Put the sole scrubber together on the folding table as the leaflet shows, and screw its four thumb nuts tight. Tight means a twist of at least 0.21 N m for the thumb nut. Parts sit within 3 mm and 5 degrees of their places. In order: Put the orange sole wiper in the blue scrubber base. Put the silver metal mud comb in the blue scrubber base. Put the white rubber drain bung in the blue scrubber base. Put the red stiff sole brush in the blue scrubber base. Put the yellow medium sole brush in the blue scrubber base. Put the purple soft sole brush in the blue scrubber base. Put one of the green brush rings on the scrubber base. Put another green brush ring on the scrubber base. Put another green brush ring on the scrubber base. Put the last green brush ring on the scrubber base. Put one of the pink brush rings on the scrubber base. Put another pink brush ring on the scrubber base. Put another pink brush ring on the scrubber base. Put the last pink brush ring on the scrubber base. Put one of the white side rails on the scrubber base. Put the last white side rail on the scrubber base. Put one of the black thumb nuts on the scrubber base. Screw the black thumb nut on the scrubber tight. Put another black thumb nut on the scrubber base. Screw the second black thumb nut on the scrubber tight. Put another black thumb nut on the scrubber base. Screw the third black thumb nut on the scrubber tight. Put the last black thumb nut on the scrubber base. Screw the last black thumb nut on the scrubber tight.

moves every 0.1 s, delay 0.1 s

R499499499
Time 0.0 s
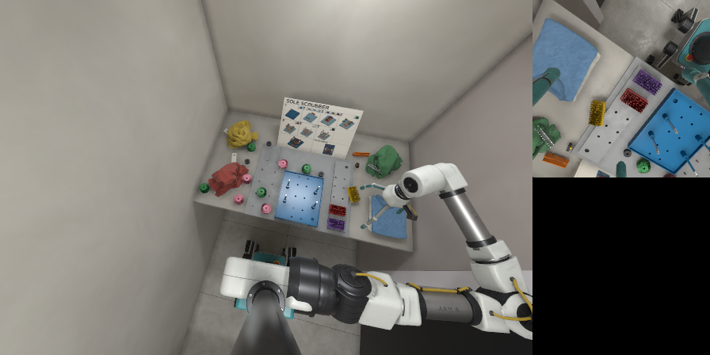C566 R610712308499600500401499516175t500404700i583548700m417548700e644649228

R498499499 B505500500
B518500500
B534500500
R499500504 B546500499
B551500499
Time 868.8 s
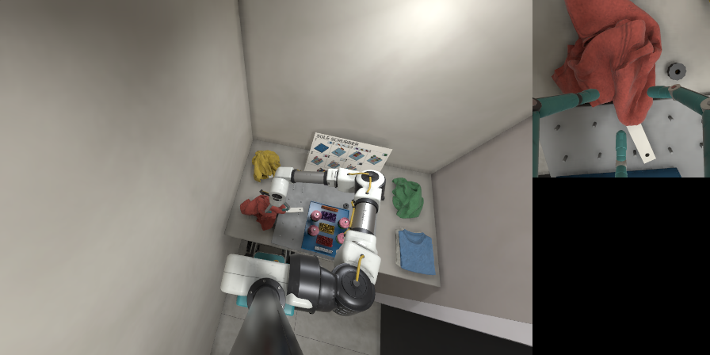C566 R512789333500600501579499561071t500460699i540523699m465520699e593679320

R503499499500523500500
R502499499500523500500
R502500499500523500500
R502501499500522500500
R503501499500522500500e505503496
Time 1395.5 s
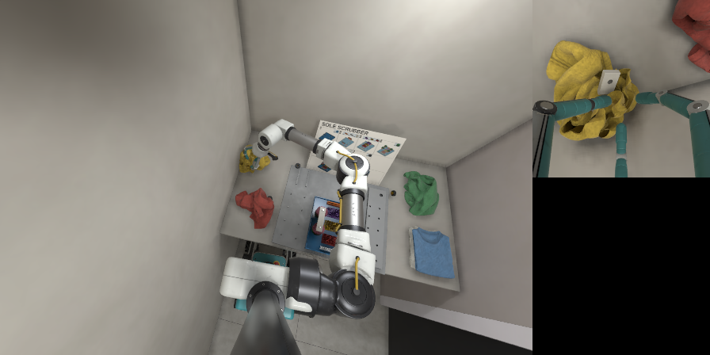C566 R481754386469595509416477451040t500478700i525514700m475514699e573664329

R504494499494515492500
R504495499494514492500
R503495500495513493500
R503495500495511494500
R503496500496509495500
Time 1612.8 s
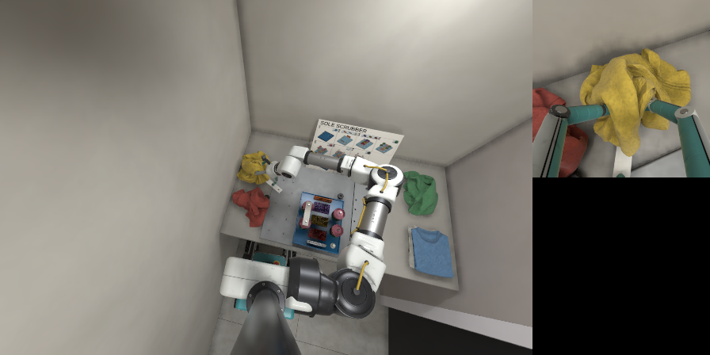C566 R488758377452581535583528548074t500496698i509510700m402556693e599665319

Rm513498506
Rm514496506
Rm512497504
Rm507498502
R497505502505500507500m502499499
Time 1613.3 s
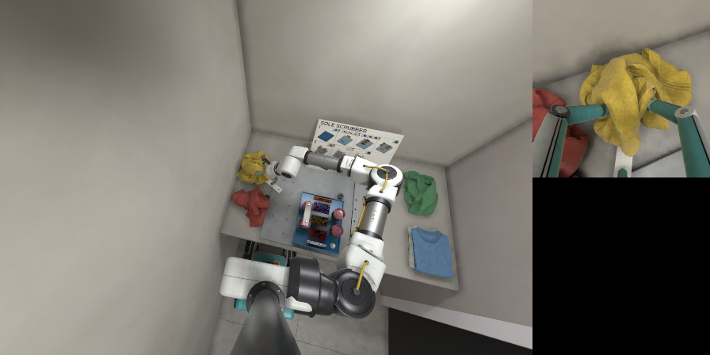C566 R488759377452580535583529548068t500496698i509510700m411554697e599665319

R498503501506500508500m493501496
R499502500506500510500m488502494
R500502499507499510500m486502495
R500502498506499510500m491499498
Rm495497500
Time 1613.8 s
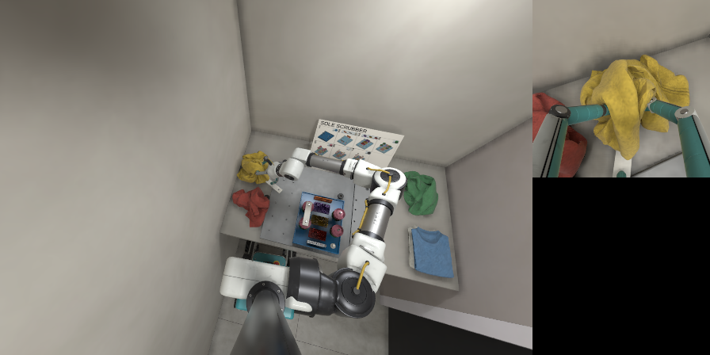C566 R488757377447576538581531550071t500496698i509510700m406554694e602666317

Rm496497501
R496506500m497497501
Rm497498501
Rm494501498
Rm491504496
Rm488506493
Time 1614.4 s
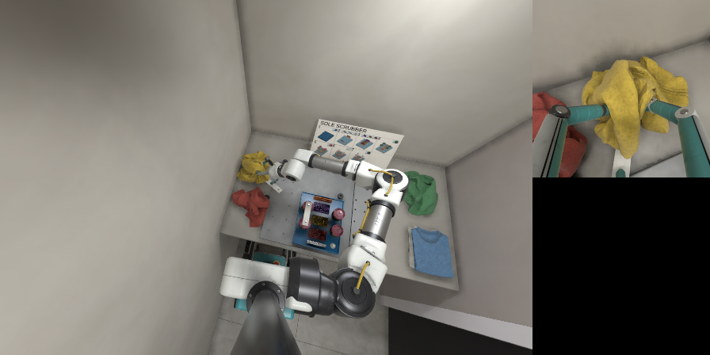C566 R489756377446575538580532551070t500496698i509510700m407553696e603667316

Rm486508491
R497507500504501506500m484509489
R498506499505501508500
R500506498507501510500m483508489
R501505498507500511500m483508489
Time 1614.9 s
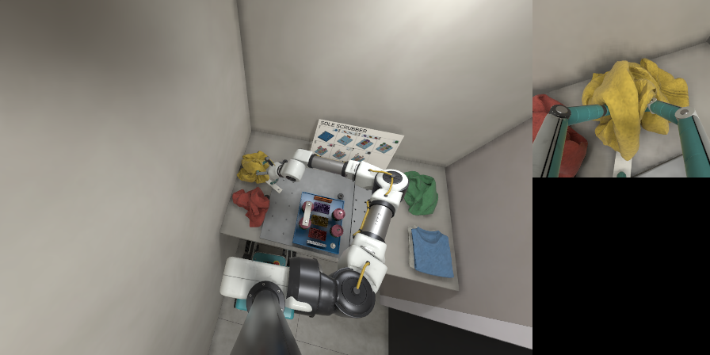C566 R489756377445573540580533551072t500496698i508511700m405556693e605668315

R501506498507500511500m484506491
Rm489503495
Rm494499499
Rm498497501
Rm501496503
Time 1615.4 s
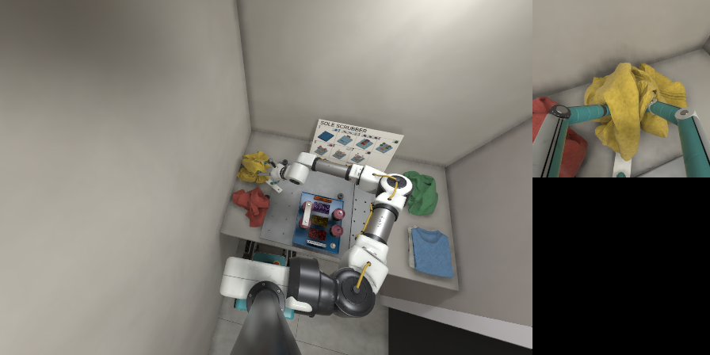C566 R490755377441569542578535552072t500497698i508511700m405555693e607669313

Rm502496504
R494507502m503497504
Rm497501500
Rm489507494
Rm482512489
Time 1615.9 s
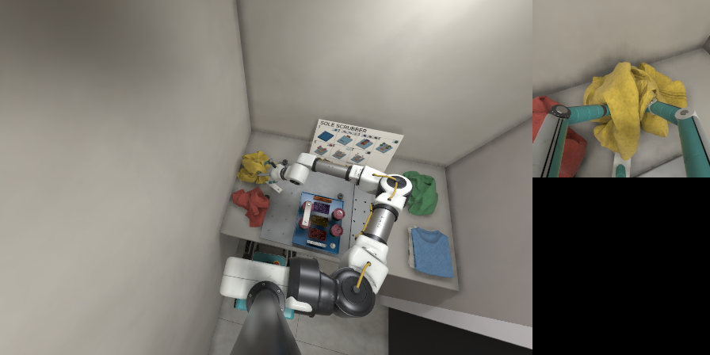C566 R489756376441568542578535552065t500497698i508511700m413549700e607670312

Rm483513489
Rm485513489
Rm485513489
Rm482514488
Rm479515486
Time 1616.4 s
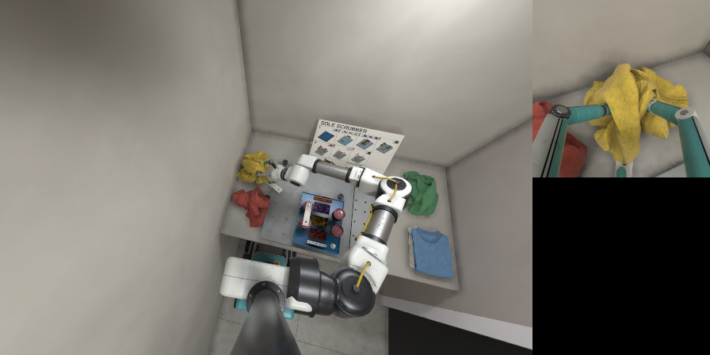C566 R489755376439566544577537552068t500497698i508511700m410553696e608672311

Rm479514486
Rm479513486
Rm479512486
Rm480510488
Rm483507491
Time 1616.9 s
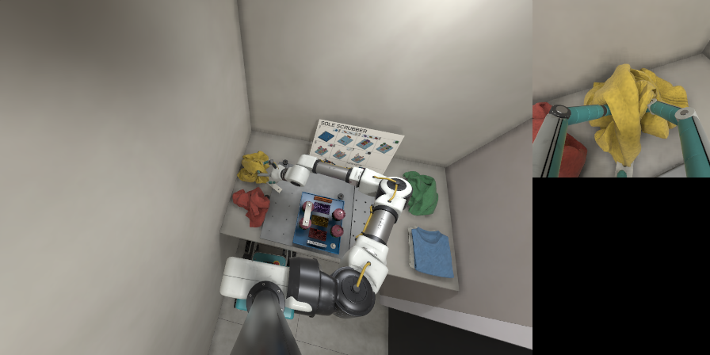C566 R489755377438565544577537553070t500497698i508511700m407554694e609672310

Rm486505493
Rm488504495
Rm490504496
Rm492504497
Rm491505496
Rm489507494
Rm487509493
Rm485511491
Rm483512489
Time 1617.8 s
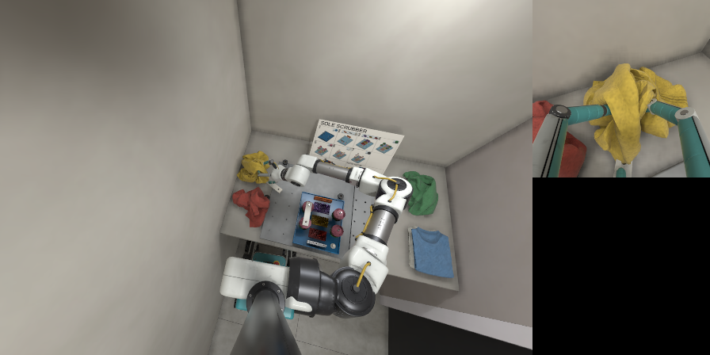C566 R489755376438566544577537552069t500497698i508511700m409553696e608672311

Rm480513487
Rm479513486
Rm479513486
hold
Rm480512487
Rm481511488
Rm481510488
Rm482509489
Rm482509490
Rm484508491
Rm486507492
Rm485508492
Rm486508492
Rm487508493
Rm486509492
hold
Rm485510491
hold
Rm484510490
Rm483510490
hold
hold
Rm482511489
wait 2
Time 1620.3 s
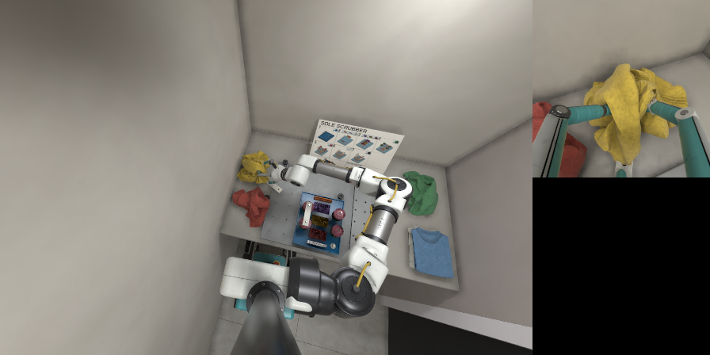C566 R489755377438565544577537553070t500497698i508511700m407554695e609672310

Rm481511488
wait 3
R496502501m482510489e499501500
R494500503501500502500m483509490
R495500502502500502500
Rm487507492
R499501499502500502500m490506495
Rm494505497
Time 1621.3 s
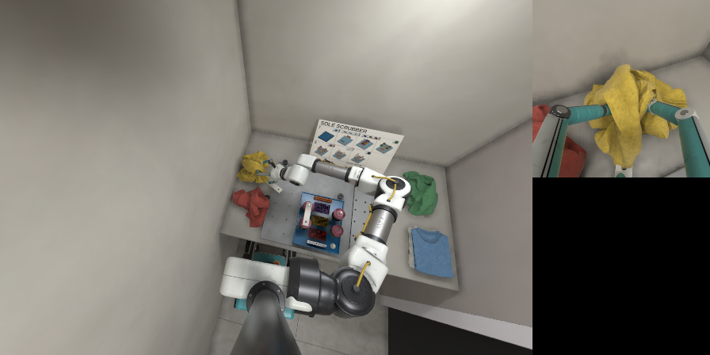C566 R488755377438565544576537553073t500497698i508511700m403555692e608672311

R499502499m497504499
Rm497505499
Rm497505498
Rm496506497
Rm494507495
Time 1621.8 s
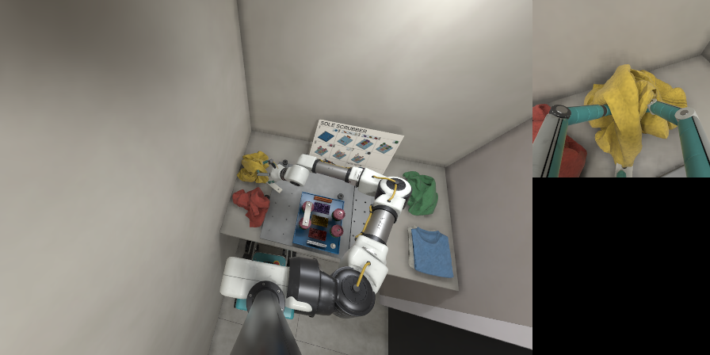C566 R488755377438565544577537553071t500497698i508511700m406555695e608672311

Rm491507493
Rm490507492
Rm489506492
Rm487508491
Rm482511488
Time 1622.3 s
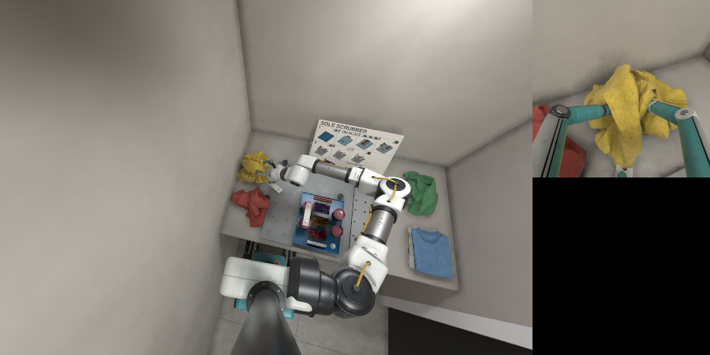C566 R488755377437564545576538553072t500497698i508511700m405556693e608673310

Rm482511488
Rm482512488
Rm482512488
hold
hold
Rm482512487
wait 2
Rm483511488
R500503498501500502500m487509491
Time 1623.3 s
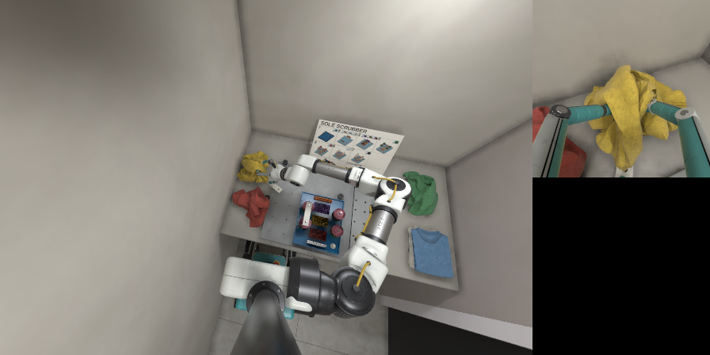C566 R488754377437564545576537553075t500497698i508511700m401559690e608673311

R501504498502500503500m490506494
R501504498m494504497
R501504498503500504500m496501500
Rm498499501
Rm497499500
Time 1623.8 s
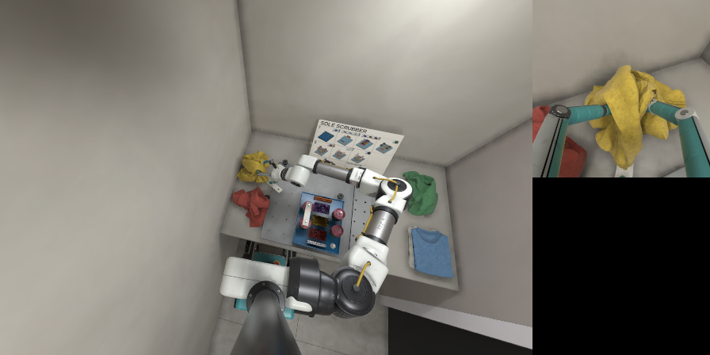C566 R488754377437563545576538553075t500497698i508511700m402559691e609673310

Rm491503496
Rm486508491
Rm481513487
Rm480515485
Rm481516485
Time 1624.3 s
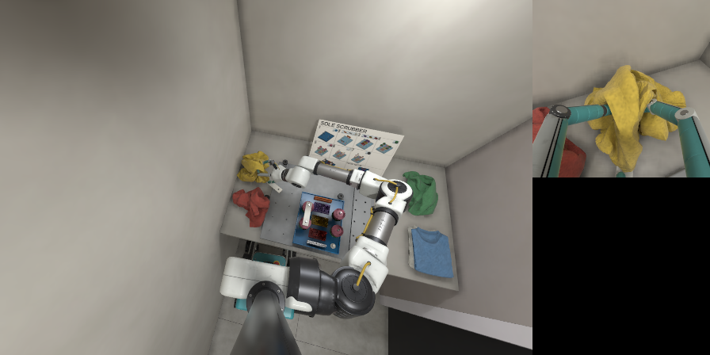C566 R488754377436561546575539554073t500497698i508511700m403555694e609674309

Rm482517484
Rm482516484
Rm481515484
Rm480513485
Rm481509487
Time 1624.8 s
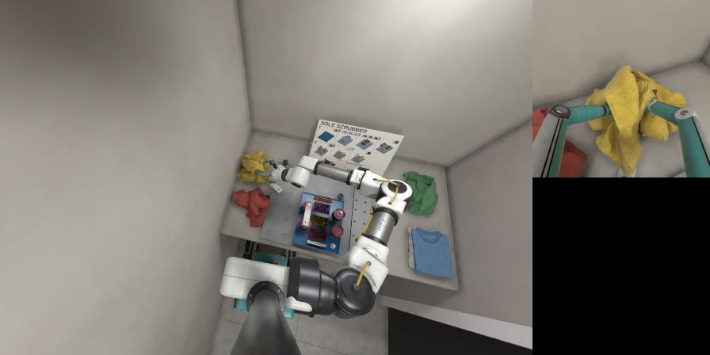C566 R488753377435561546575539554076t500496698i508511700m402561690e610674309

Rm481506488
Rm481504489
R500505498500500500500m481503489
R498505499498501499500m482502490
R495505501495502497500m483503491
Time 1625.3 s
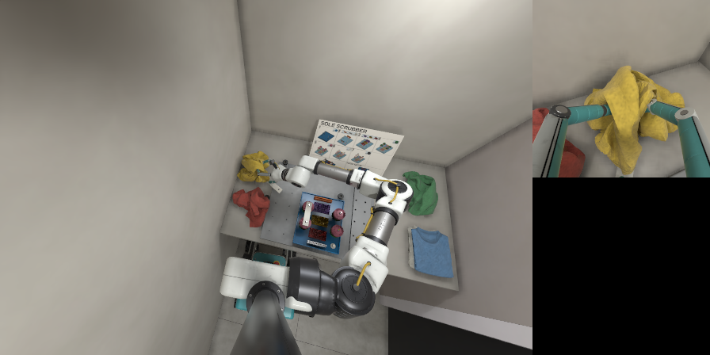C566 R488753378436562546575538554076t500496698i508511700m399557690e609674309

R493504503492504495500m486505491
R491504505490506493500m488507492
R489503508488507491500m490511492
R487502510486507489500m494512494
R486500511486507488500m497511496
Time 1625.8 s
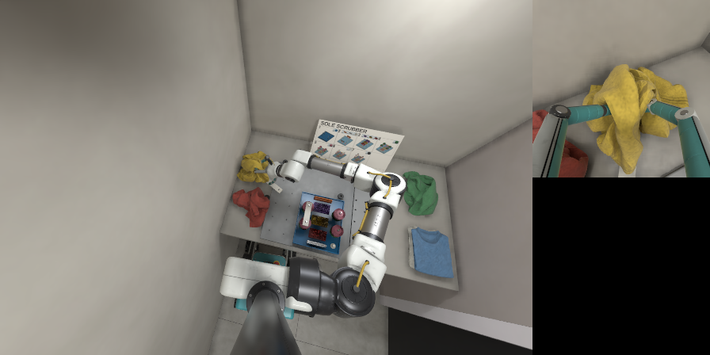C566 R486755380444572542581537545081t500496698i508511700m393562687e604671314

R485499510486508489500m503507499
R487500508487511492500m506497504e467488520
R489502506487513495500m504492504
R492504505488516498500m501492503
R493505504489517499500
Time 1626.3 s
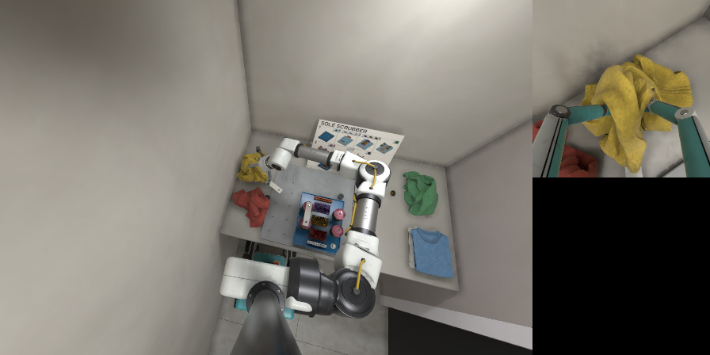C566 R482758383460586532591534523080t500496698i508511700m396563687e589666324

R494506503491518500500m500498501
R494506503491518501500
R495506503491518501500
R496506503491517501500m500499500
R495506503491517501500
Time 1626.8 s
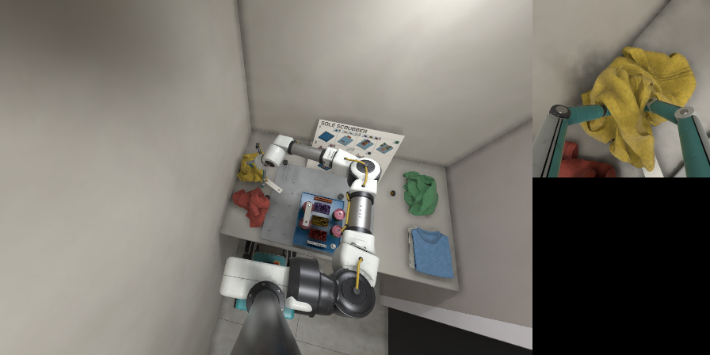C566 R482761384466589530593536498079t500497698i509510700m395561688e584667325

R495506503491517501500
R494505503492516501500
R495505503493515501500
R496504502494512501500
R497504501495510501500
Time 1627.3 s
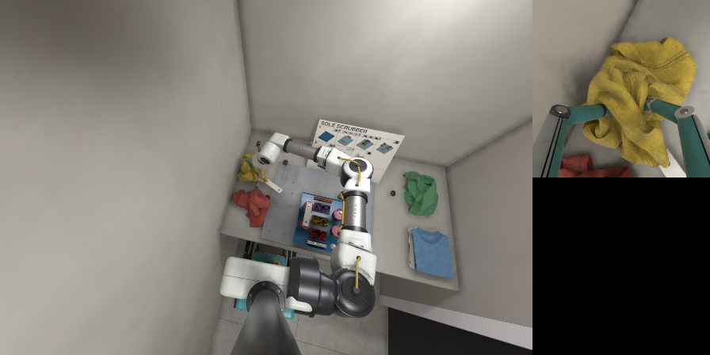C566 R481763386471592526589536473079t500497698i510510700m395560688e578669327

R498503501496508501500
R498502501497506500500
hold
hold
hold
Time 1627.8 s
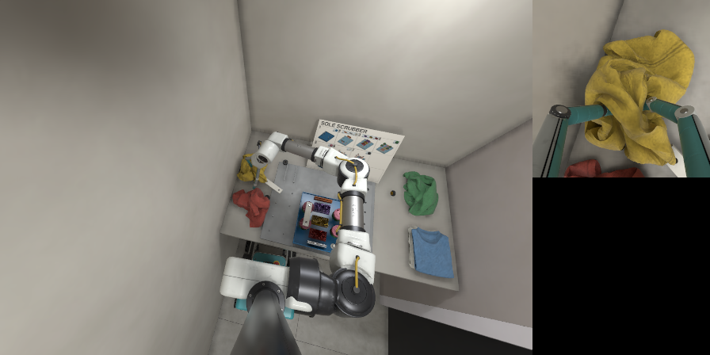C566 R481765386472593524586535463079t500497698i510509700m395560688e576670327

hold
Rm502499502
Rm517490510
Rm517490509
Rm523487511
Rm523487509
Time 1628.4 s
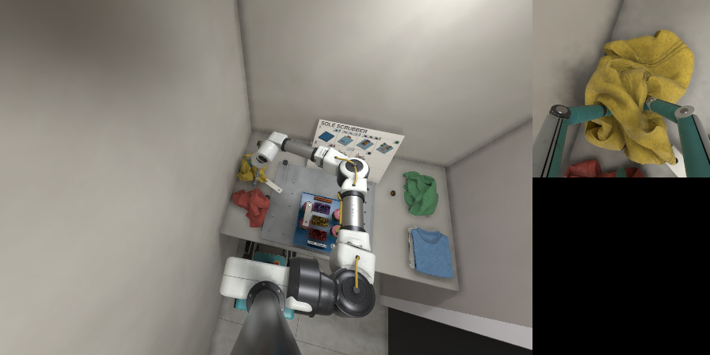C566 R481765386473593524586535463065t500497698i510509700m413550698e576670328

Rm524486508
Rm524486506
Rm522487504
Rm518490502
Rm513493500
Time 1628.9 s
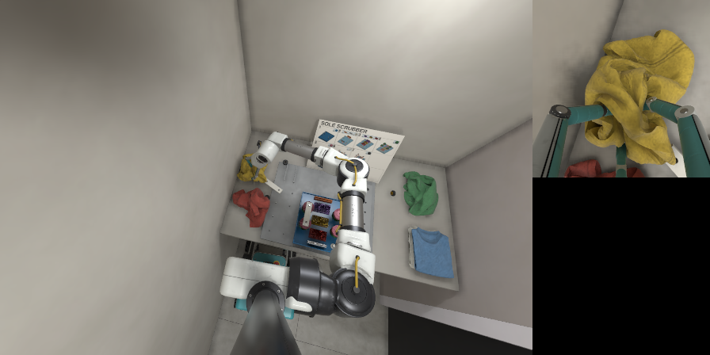C566 R481765386473593524586535463040t500497698i510509700m447531708e576670328

Rm509495499
Rm507496498
Rm507496498
Rm507496498
Rm507496497
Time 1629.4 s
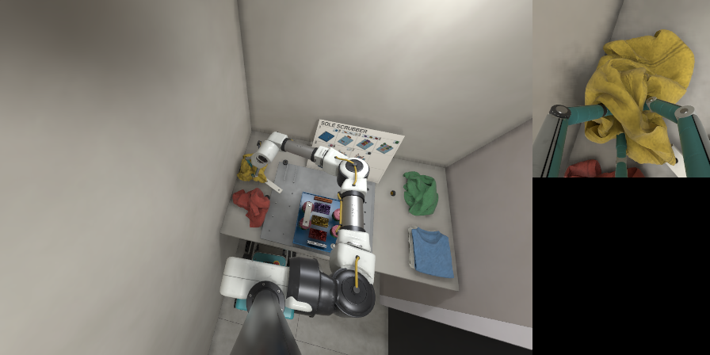C566 R481765386473593524586535463028t500497698i510509700m462522705e576670328

Rm507496497
Rm507496497
Rm507496497
Rm506496497
hold
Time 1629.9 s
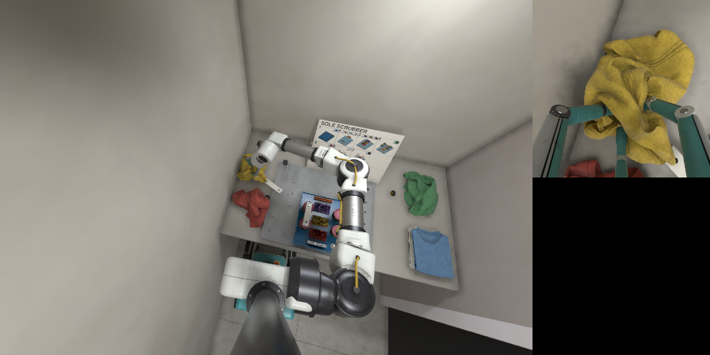C566 R481765386473593524586535463021t500497698i510509700m472517701e576670328

hold
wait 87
Rt500509496i485488492m512493501
Rm522488493
Rm522488493
Rm522488492
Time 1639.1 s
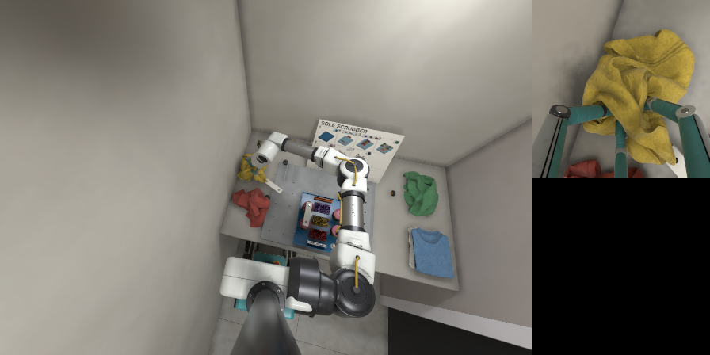C566 R481765386473593524586535463008t500497697i511510699m487506697e576670327

Rm519490493
Rm519491493
Rm519491493
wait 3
R498500499500501501500
R498501499501502503500
